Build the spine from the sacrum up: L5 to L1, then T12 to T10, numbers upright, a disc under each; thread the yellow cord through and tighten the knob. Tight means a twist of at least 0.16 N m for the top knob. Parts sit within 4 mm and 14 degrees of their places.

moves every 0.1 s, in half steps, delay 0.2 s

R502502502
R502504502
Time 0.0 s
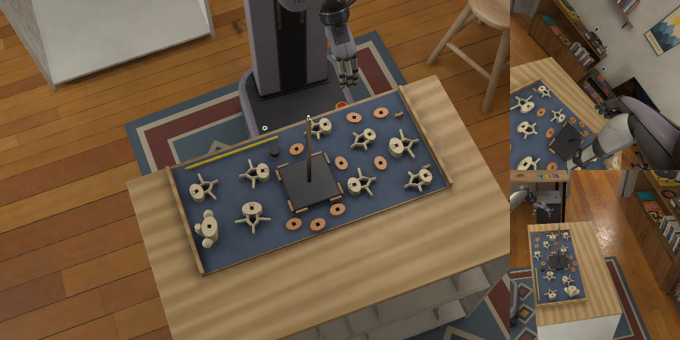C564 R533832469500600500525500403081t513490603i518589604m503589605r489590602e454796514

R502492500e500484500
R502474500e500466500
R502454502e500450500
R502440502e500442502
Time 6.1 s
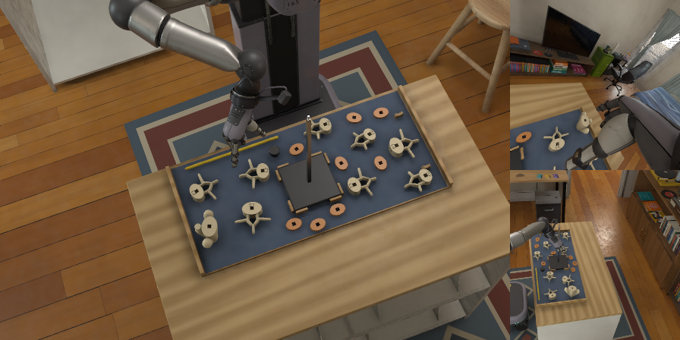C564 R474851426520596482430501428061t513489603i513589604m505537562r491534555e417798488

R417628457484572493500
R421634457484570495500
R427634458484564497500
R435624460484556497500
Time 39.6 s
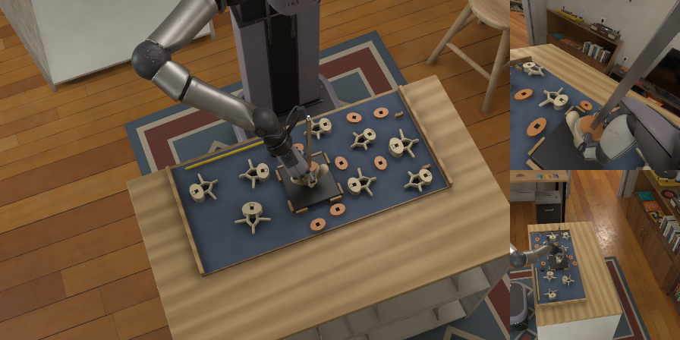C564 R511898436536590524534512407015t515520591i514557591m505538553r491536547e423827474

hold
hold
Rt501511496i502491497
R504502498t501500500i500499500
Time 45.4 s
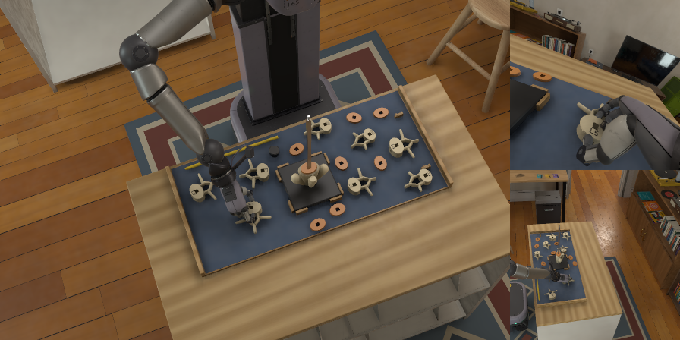C564 R474918418545589502505500400019t514517590i514560591m505537561r491534554e414835485

Rt503524490i499478487r500500498
Rm500500497r500500498
Rr500500498
R500500502i504478488m500500498r500501498
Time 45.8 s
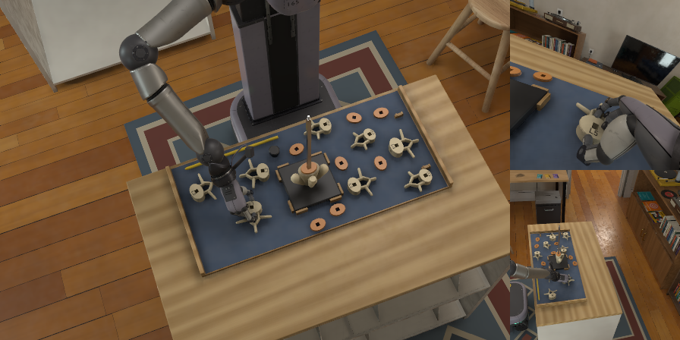C564 R474917418545589502505500400018t514517591i515560591m505537557r491534551e414835485

R500492502t502523489i504479489m500500498r500501498
R504474502e490490512
R510450502t501518492i503483492m500500498r500501498
R520422505500498500500t500513495i500487495m500500498r500501498
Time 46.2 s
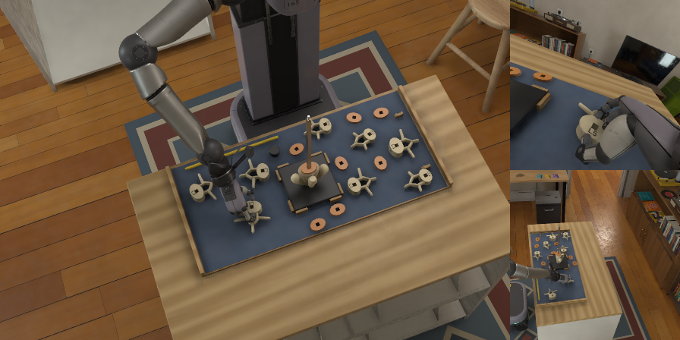C564 R474917418545589502505500400018t515518592i515560592m505537555r491534549e413834485

R530392505498494500500t500509496i499490496
R538370509500490500500m500501499r500501499
R542358513500488500500i501491497
R545352517500484500500t501511496i502489496
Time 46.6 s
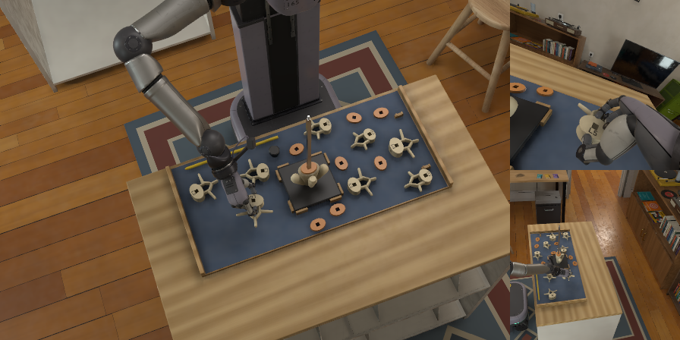C564 R477904418545589502506499400019t515518591i514560592m505537553r491535547e411831488

R549352520500484500500t501513495i502486494
R551350518500484500500t501515494i502484493
R556350516500484500500t501517493i503483492
R556350516500482500500t501519492i504481491
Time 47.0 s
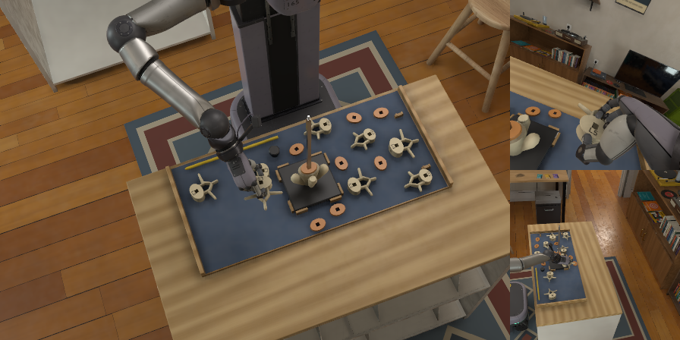C564 R483880420545589506514499401019t515518591i514560592m505538552r491536547e408826492

R557350522500482500500t501520492i504480490
R557352526500484500500
R555354524500484500500t502518493i500482491e525466469
R555364524500486500500e529460467
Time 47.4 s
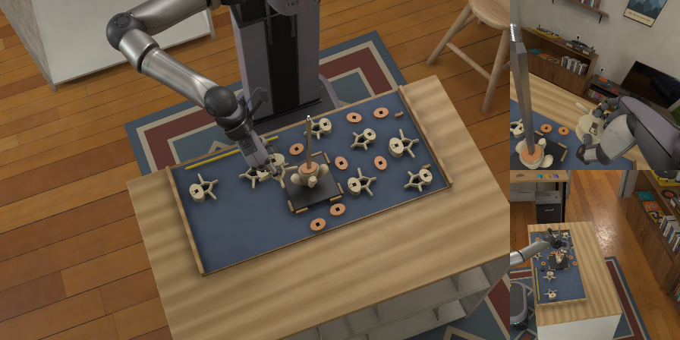C564 R492856423544589510523499403019t514518591i518560592m505538552r491536547e409822491

R555376524502488500500t503519492i501481490e533458465
R555396528502490500500
R553420530i503482491
R545446527500496500500
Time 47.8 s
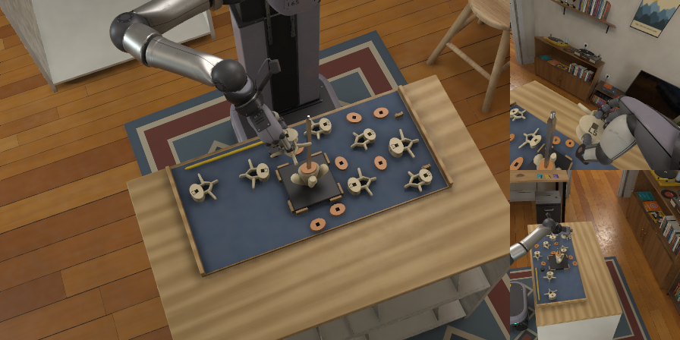C564 R500835427543589513530500405019t515518591i517559592m505538552r491536547e413816486

R531470523t502517493i499484492
R520488515498498500500t501512496i498488495
R510496508t501508497i498492497
hold
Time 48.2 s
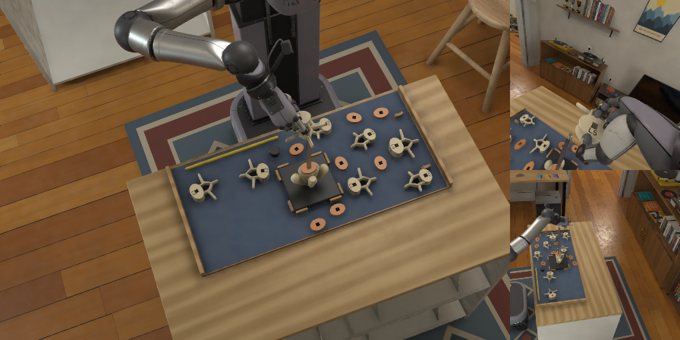C564 R507826431543589515532500405019t515518591i517559592m505538552r491536547e417810482

hold
hold
R504502504
R506502508500502500500
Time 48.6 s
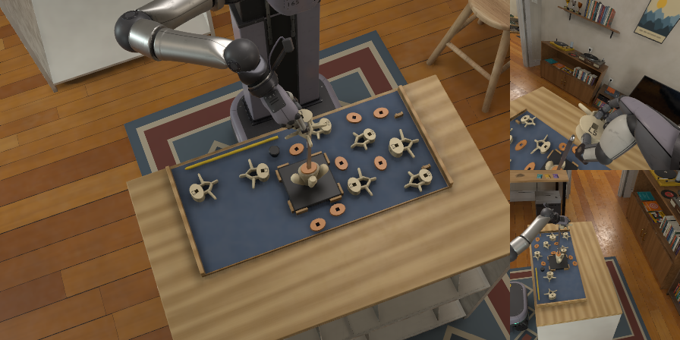C564 R507826431543589514533499405019t516517591i514560592m505538552r491536547e417810482

R510502510
R512502512500504500500
R514504512500504500500
R514504512498504500500
R512504512498504500500
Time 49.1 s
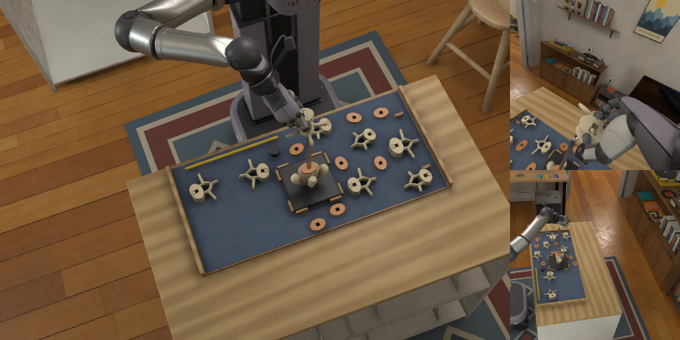C564 R508826432543589514532499405019t516517591i514560592m505538552r491536547e417810482

R512502512498504500500
R512502514500504500500t499509497i501491496
R512502512500504500500
R512504514500504500500
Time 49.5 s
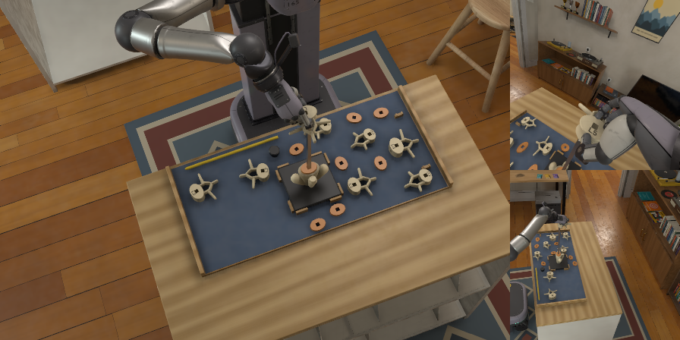C564 R510826434544589512529498404019t516517591i514560592m505538552r491536547e418809482

R512506512i502490496
R508510508
R506514504
R504516502
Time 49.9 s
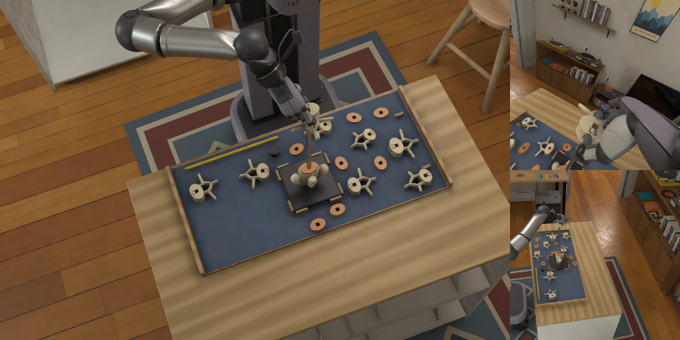C564 R512826436544589511527499404019t515518591i514560592m505538552r491536547e418809482

R502518500
R502516500
hold
R502506502
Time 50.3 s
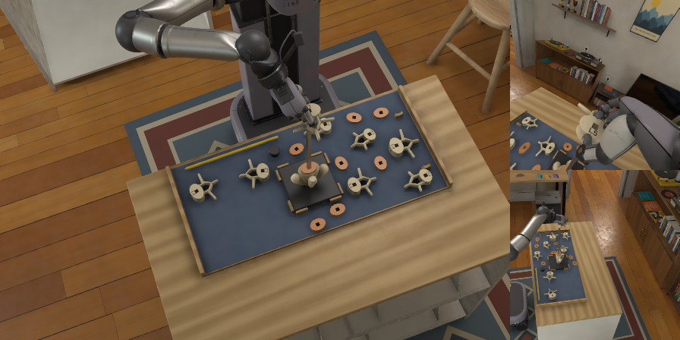C564 R512828436544589511527498404019t515518591i514560592m505538552r491536547e418809482

hold
hold
R502512502
R502522502
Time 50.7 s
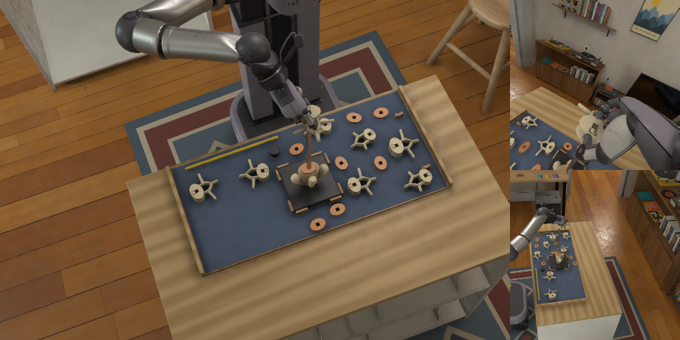C564 R512830436544589511527498404019t515518591i514560592m505538552r491536547e418810482

R504538504
R504548504
R500566504
R498584504
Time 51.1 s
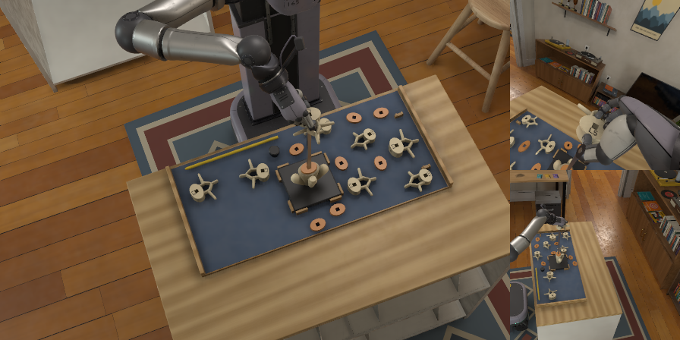C564 R512833436544589511527498404019t514518591i514560592m505538552r491536547e418811482

R500608504
R502630502
R502642502t501512496i502488495
R502648500t501514495i502486494
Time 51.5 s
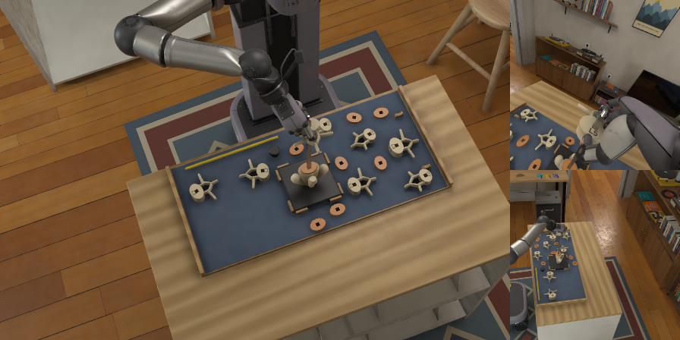C564 R512847436544589511527498404019t514518591i514560592m505538552r491536547e416814482

R502648502t501516494i502484493e506542488
R500646502t501515494e508544486
R502634504t501513495i502487494
R502614504t501511496i502489496
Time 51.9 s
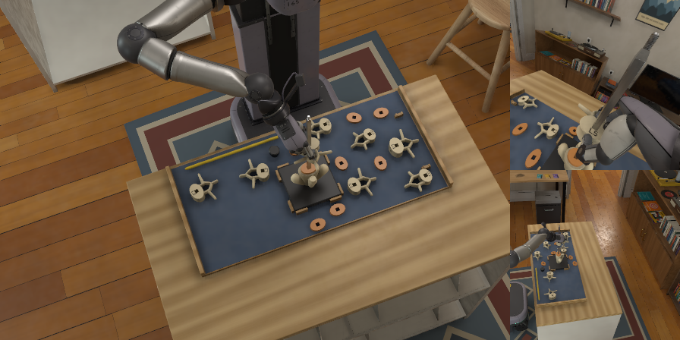C564 R512870436544589511527498404019t514517591i514560592m505538552r491536547e416820481

R504590504
R504570502t500513496i502487495
R502548502t501515494i503485493
R502530504t501513495i502487494
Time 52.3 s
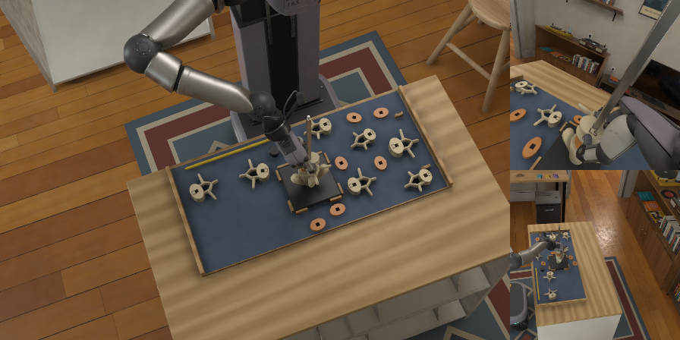C564 R512887436544589511527498404019t514518591i514560592m505538552r491536547e418826478

R502516504t501510497i502490496
hold
hold
R502504502t501512496i502487495
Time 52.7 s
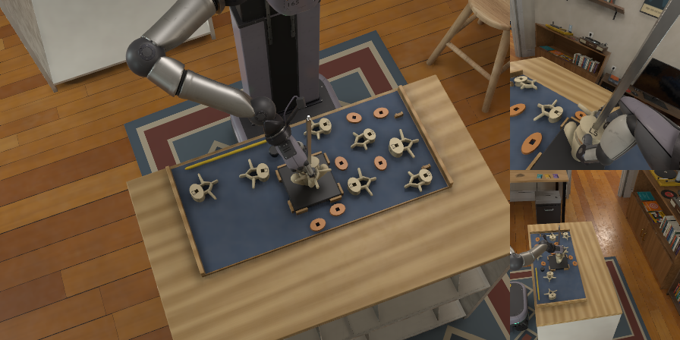C564 R512892436544589511527498404019t514518591i514560592m505538552r491536547e420828477

Rt501515495i502485494
Rt501517494i502483493
Rt501514495i502486494
R502504502t501505499i501495499
Rt500499500i500501500
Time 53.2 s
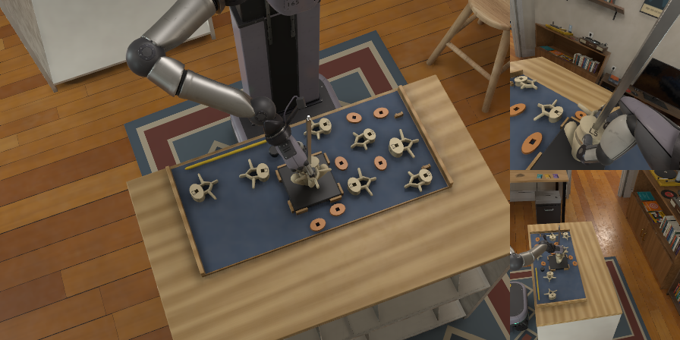C564 R512892436544589511527498404019t514518591i514560592m505538552r491536547e420828477

Rt500497500i500502500
R502504502t500496500i500504500
R502504502t500495500i500504500
Rt499496500i499505500m500499504r500499504
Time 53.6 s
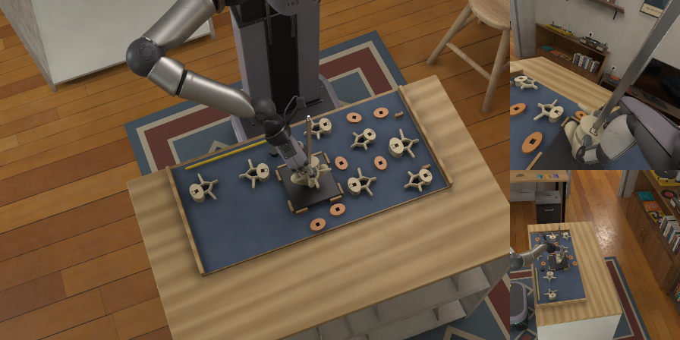C564 R512892436544589511527498404022t514516591i514562592m505538552r491536547e420828477

Rt499498500i499503500m500499505
R500500502m500500505r500500505
R490490500m500500505r500499505
R472478497m500500505
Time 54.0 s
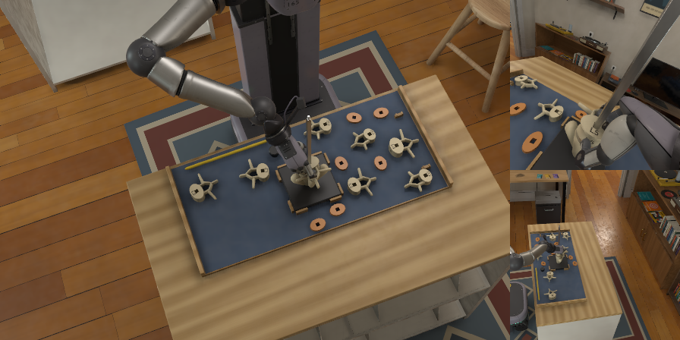C564 R512892437544589511527499404028t513512591i513567592m505537556r491535550e420828477

R442470498m500499504r500499503
R410472499
R374490500
R348514505
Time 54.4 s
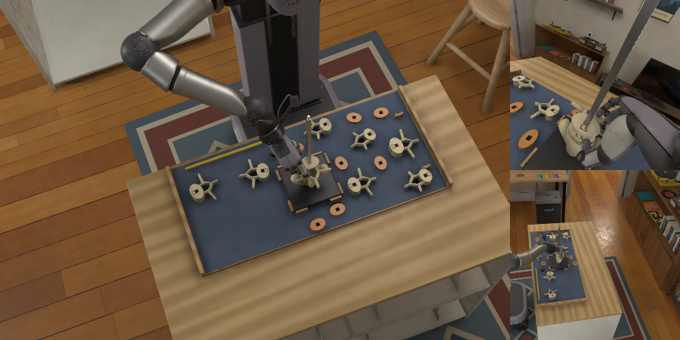C564 R506889436544589511527499404028t513512591i513567592m505537562r491534554e417827481

R335538515
R347552527498500500500
R412552555
R491544582496502502500
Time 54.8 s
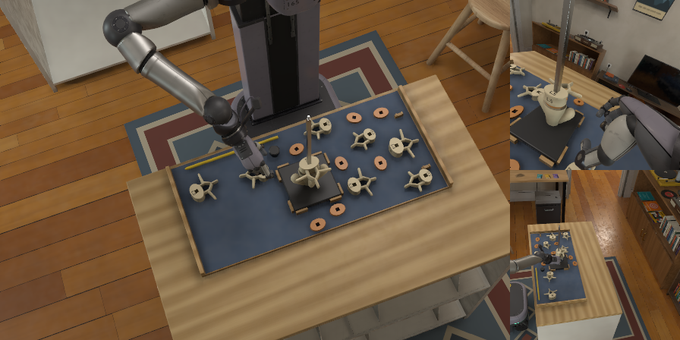C564 R483891437544589511527499404028t513512591i513567592m505536562r491534555e405828498

R571536596
R619530594
R645528583498500502500
R656528575
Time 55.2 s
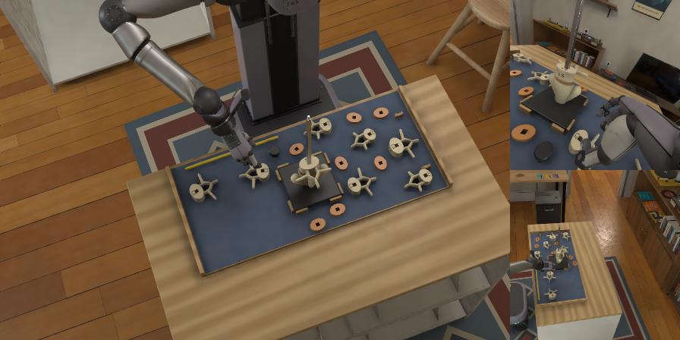C564 R480898449543590510526498404028t513512591i513567592m505536562r491534555e400831510

R662526571
R666526575500502496500e650512325
R670528578502502496500e673540348
R671530582504502496500e688562378
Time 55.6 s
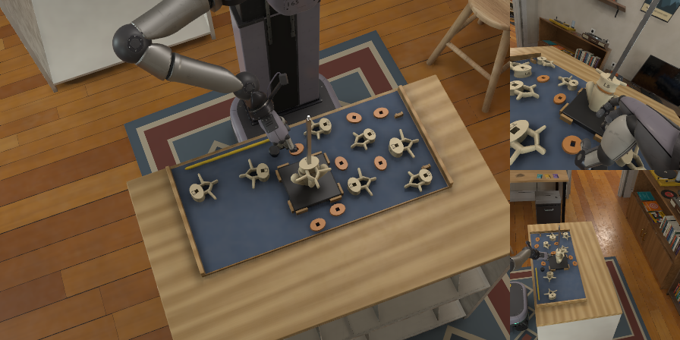C564 R504903461541591509527498404028t513512591i513567592m505536562r491534555e411827487

R669532584504502496500
R663532583
R650530577502500498500
R634528568
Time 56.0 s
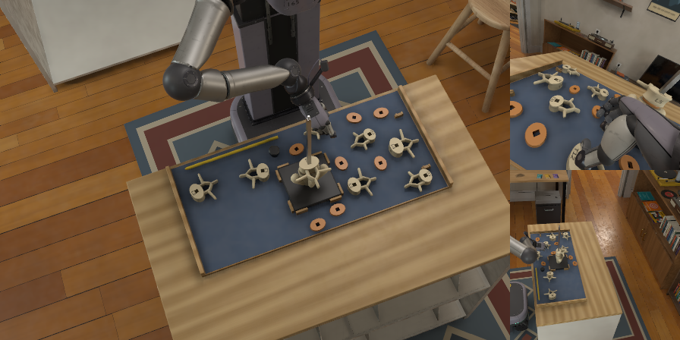C564 R530907473543590510525499403028t513512591i513567592m505536562r491534555e440835465

R612528554e626550504
R593526543e598542511
R565526528
R539522517
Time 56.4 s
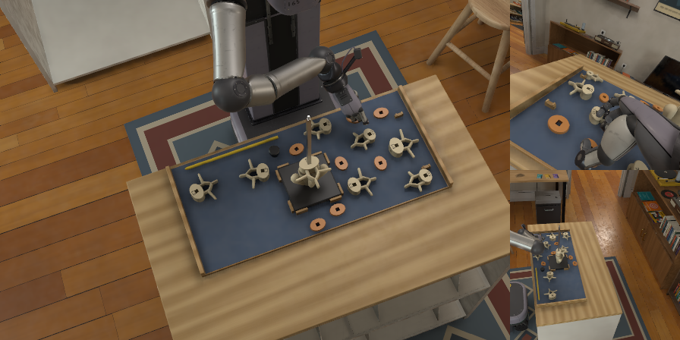C564 R551911483543590511525500403028t513512591i513567592m505536562r491534555e467844461

R520516509
hold
hold
hold
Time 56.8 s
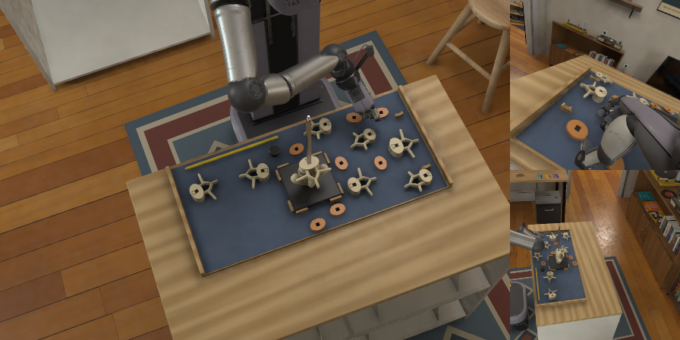C564 R558913486543590511525500403028t513512591i513567592m505536562r491534555e476849462

hold
hold
R500510502
R498512500
R498514500
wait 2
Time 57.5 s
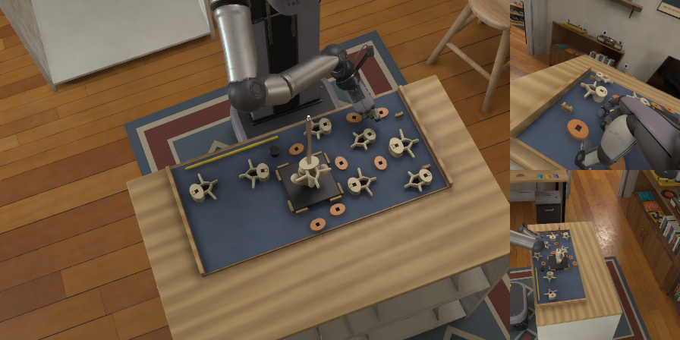C564 R557914486543590511525500403028t513512591i513567592m505536562r491534555e476849463

hold
hold
R510518506t500503499i500498499
R518528509502500498500t501508498i501492498m500500499r500500499
R526538513t500503499i500497499m500500501r500500501
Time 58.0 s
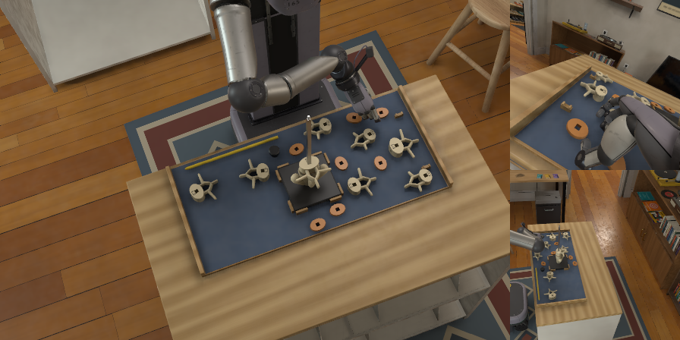C564 R557914486543590511525500403028t513512591i513567592m505536562r491534555e476849463

R526542511t501508498i501492498m500500499r500500499
R522538509t500498501i500500501m500500501r500500501
R518534509t500503500i500495500m500500498r500500499
R512524504t500496501i499504501m500500501r500500501
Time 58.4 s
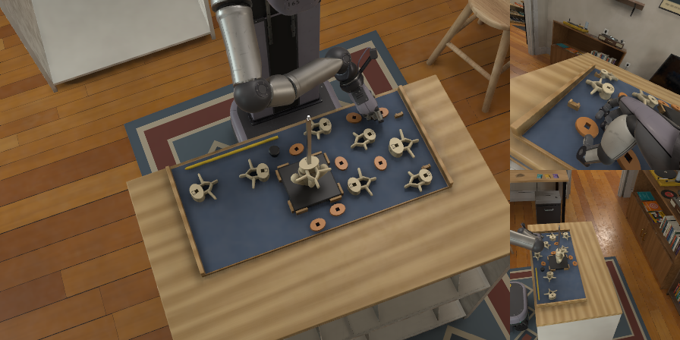C564 R561919487544589512525500403017t513519589i514560590m505536562r491534555e479852464

R508520504i499505502
Ri499507503
Ri499507503
R502518500i499507503
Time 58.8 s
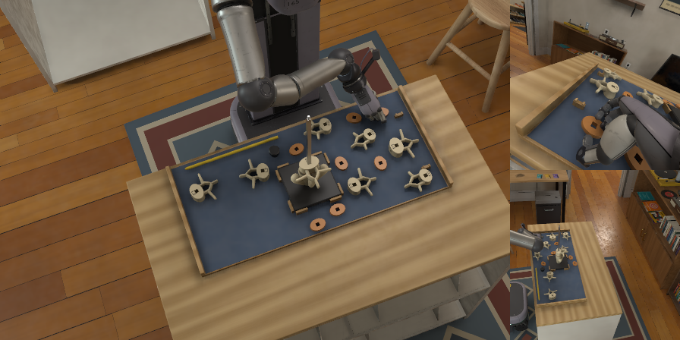C564 R563921488544589511525500403020t513516590i514559589m505536562r491534555e481854465

Ri498508504
hold
Ri498509505
Rt500504500i499501504
R498516498i500498503
R496514496t501504500i500497502
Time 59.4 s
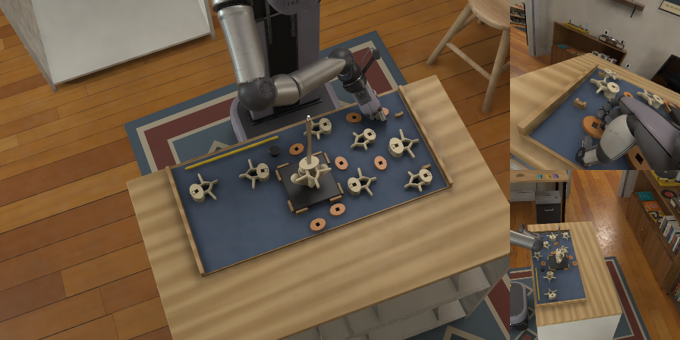C564 R563921488545589511525499403021t513515590i514561589m505536562r491534556e481854466

Rt501504500i500497502
Ri500497502
R498514502t500503500
R498514502
